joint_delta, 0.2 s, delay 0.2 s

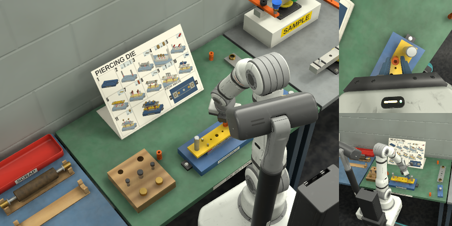R joints 10 6 143 -29 22 67, 396 -101 99, 17 -21 -96, -78 -63 0, 27. Torso joints 466. Base. Camera -519 674 1556, 56 -33 -76, -55 -83 -5

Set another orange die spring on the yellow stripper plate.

R474458477574568463503 B500500500
